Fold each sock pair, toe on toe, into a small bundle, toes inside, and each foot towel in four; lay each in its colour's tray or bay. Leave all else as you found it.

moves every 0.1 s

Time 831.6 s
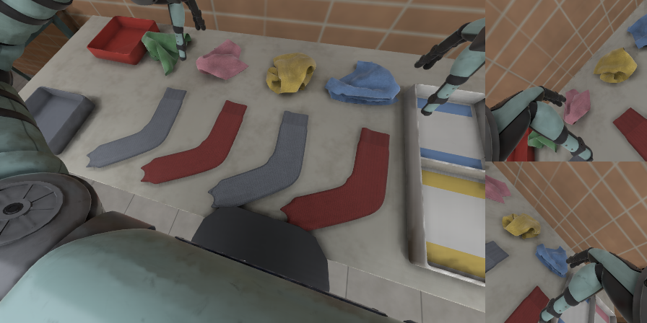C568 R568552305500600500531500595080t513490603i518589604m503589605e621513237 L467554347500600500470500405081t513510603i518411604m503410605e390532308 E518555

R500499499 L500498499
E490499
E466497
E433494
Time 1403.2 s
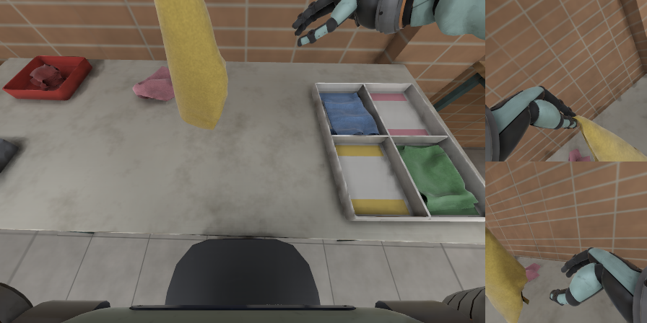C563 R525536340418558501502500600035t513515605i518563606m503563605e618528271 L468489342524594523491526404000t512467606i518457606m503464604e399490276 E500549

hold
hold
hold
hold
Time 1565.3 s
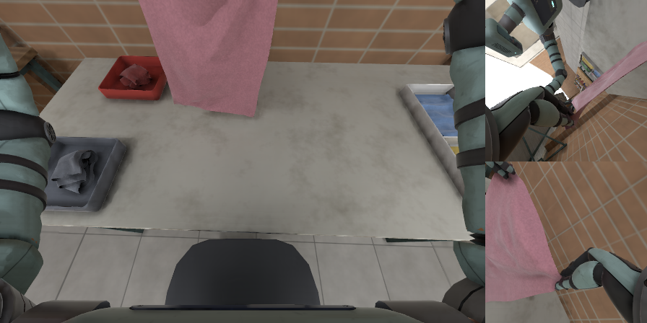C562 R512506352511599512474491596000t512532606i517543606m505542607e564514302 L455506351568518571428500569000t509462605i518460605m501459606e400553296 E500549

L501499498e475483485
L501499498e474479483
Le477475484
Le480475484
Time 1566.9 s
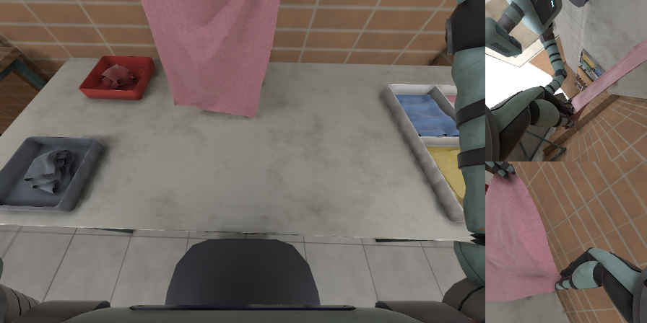C562 R513506352512599512474491596000t512532606i517543606m505542607e562514302 L456506351568518571428500569000t509462605i518460605m501459606e381537284 E500549

B500440500
B500437500
B500435500
B500435500
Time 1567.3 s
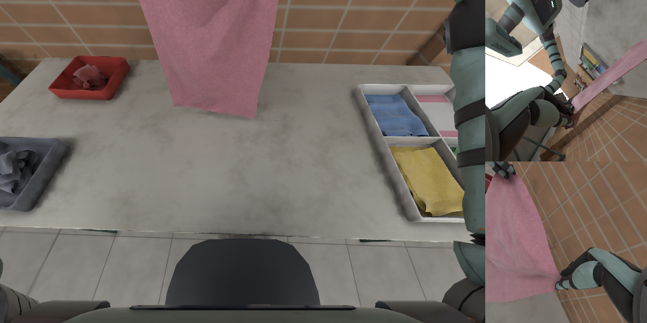C562 R513506352512599512474491596000t512532606i517543606m505542607e564514302 L455506351568518571428500569000t509462605i518460605m501459606e384537284 E500549

B500438500
B500443499
B500449499
B500456500
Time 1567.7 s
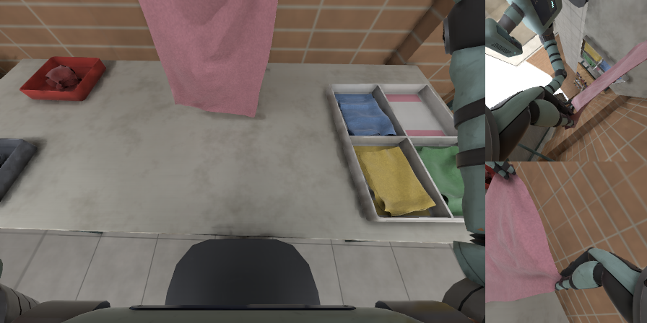C562 R512506352511599512474491596000t512532606i517543606m505542607e563514302 L455506351568518571428500569000t509462605i518460605m501459606e383537284 E500549

B500465500
B500475500
B500486500
hold
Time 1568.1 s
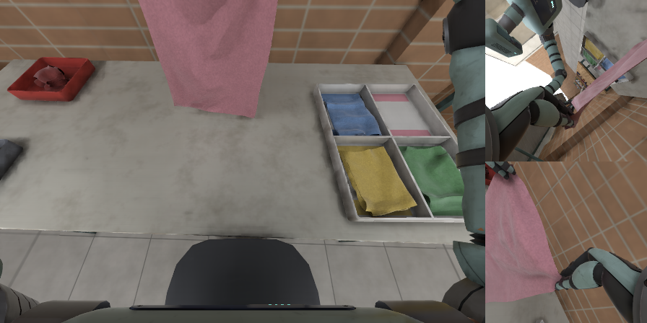C562 R512506352511599512474491596000t512532606i517543606m505542607e562514302 L455506351568518571428500569000t509462605i518460605m501459606e382537284 E500549

hold
hold
hold
L504498498
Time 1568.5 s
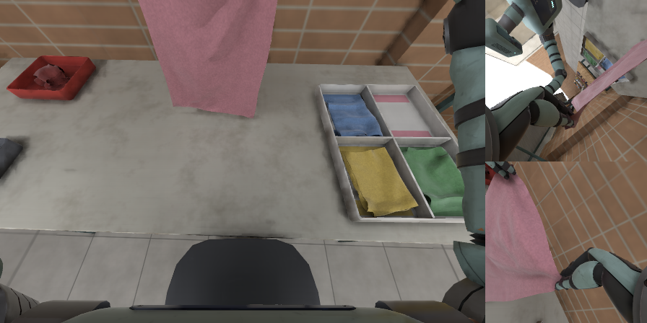C562 R512506352512599512474491596000t512532606i517543606m505542607e564514302 L455506351568518571428500569000t509462605i518460605m501459606e384537284 E500549

hold
hold
hold
hold
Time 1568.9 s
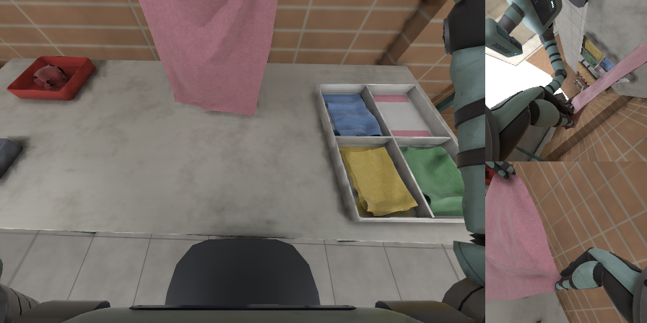C562 R512506352512599512474491596000t512532606i517543606m505542607e564514302 L455506351568518571428500569000t509462605i518460605m501459606e383537284 E500549

hold
hold
hold
hold
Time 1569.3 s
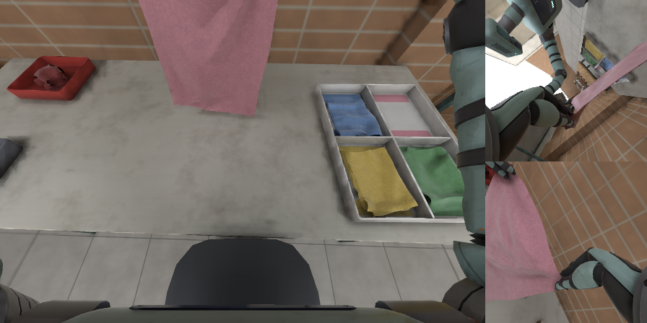C562 R512506352512599512474491596000t512532606i517543606m505542607e564514302 L455506351568518571428500569000t509462605i518460605m501459606e383537284 E500549

hold
hold
hold
hold
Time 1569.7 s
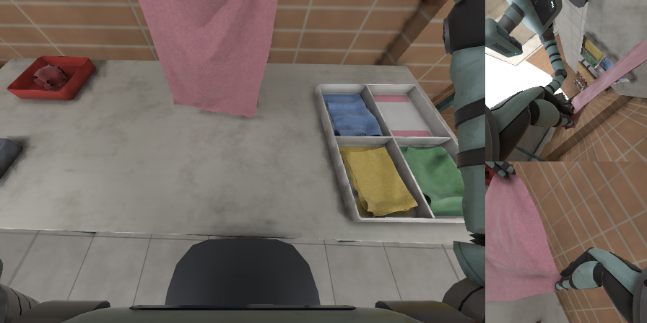C562 R512506352512599512474491596000t512532606i517543606m505542607e564514302 L455506351568518571428500569000t509462605i518460605m501459606e383537284 E500549

hold
hold
hold
hold
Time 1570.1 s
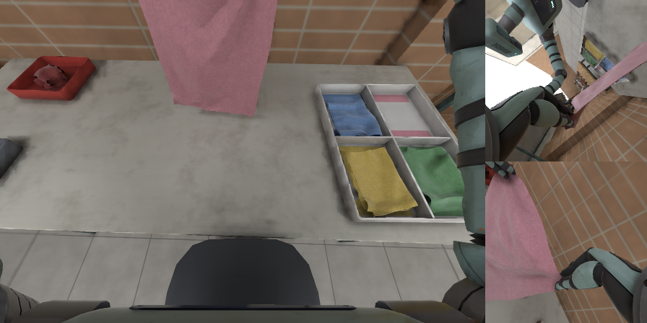C562 R512506352512599512474491596000t512532606i517543606m505542607e564514302 L455506351568518571428500569000t509462605i518460605m501459606e383537284 E500549

hold
hold
Re502497499
Re509488495
Re514480490 Le502501502
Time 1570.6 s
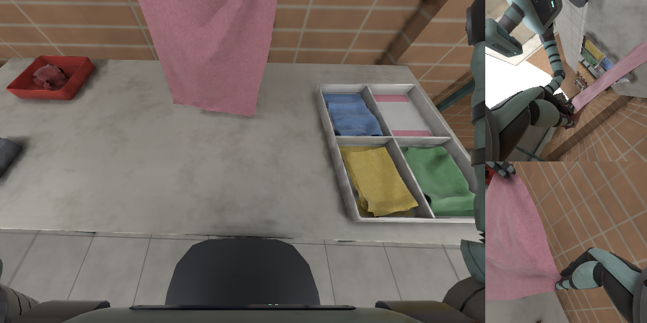C562 R512506352512599512474491596000t512532606i517543606m505542607e566511300 L455506351568518571428500569000t509462605i518460605m501459606e384537284 E500549

Re514478488
Re512476486
Re510476485
Re507476484
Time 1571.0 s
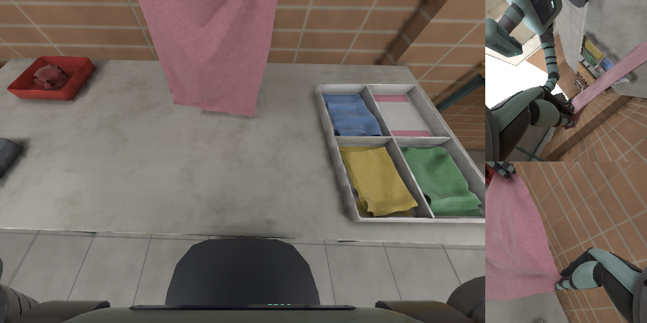C562 R512506352512598512474491596000t512532606i517543606m505542607e572500294 L455506351568518571428500569000t509462605i518460605m501459606e383537284 E500549

Re504477484
Re502487490
hold
hold
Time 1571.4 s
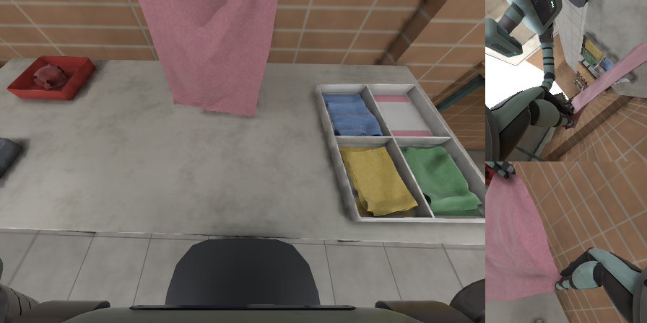C562 R512506352512599512474491596000t512532606i517543606m505542607e573493289 L455506351568518571428500569000t509462605i518460605m501459606e384537284 E500549

hold
hold
R501500505500499501500 L502501505499498501500
R500501511 L502504512497497503500e511504511
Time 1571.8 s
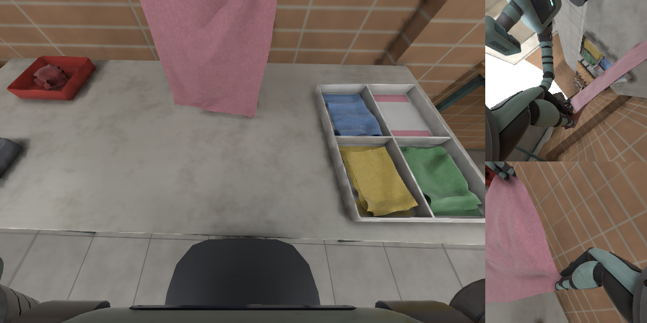C562 R512506354511599512473491596000t512532606i517543606m505542607e573493290 L455507354567520572427500568000t509462605i518460605m501459606e384537285 E500549

R500501513500499502500 L502506516496496503500e514507514
R501501514500498502500 L502506516497495503500e514506514
R501501513500498502500 L503505514497496503500e513506511
R501501512500499502500 L502504512497496503500e513503511
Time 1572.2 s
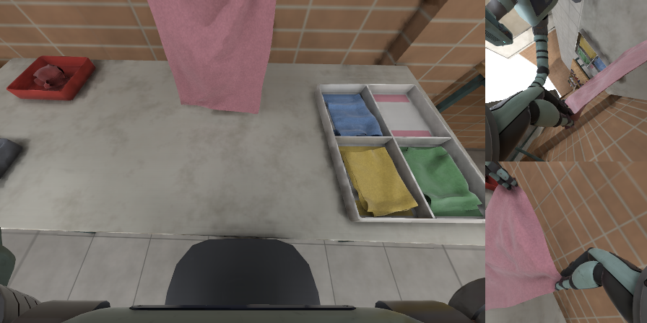C562 R512507360508599512471491595000t512532606i517543606m505542607e570496292 L456510361562527574423501564000t509462605i518460605m501459606e390539289 E500549

R501502510500499501500 L502504510497495503500
R501504508 L502505507497495503500
R501506507 L501506507496495503500
R501506507 L500505508496495502500
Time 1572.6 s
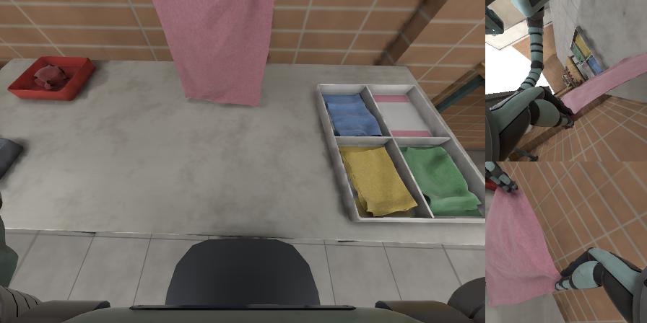C562 R512510365507599511470491595000t512532606i517543606m505542607e568498294 L456514366555533577418501558000t509462605i518460605m501459606e392539292 E500549

R501505508 L501505508497495502500
R501505507 L502505507497496503500
R501506502 L501506503497497502500
R502506498 L501507499498498501500
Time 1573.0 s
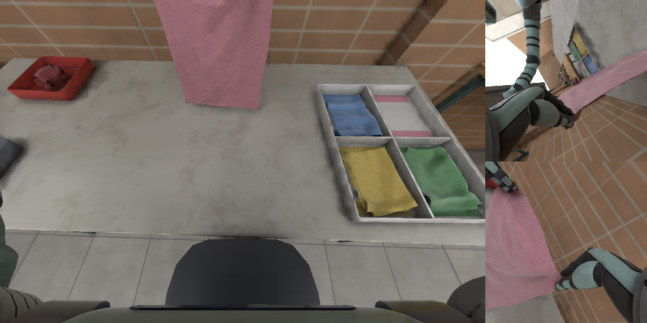C562 R512513367507599511470491595000t512532606i517543606m505542607e568500295 L456517368550538578416501554000t509462605i518460605m501459606e393538292 E500549

R501507497 L501507497499498501500
R501508497 L501507497499498501500
R501508497 L501507497499498501500
R501508497 L501508496498499501500
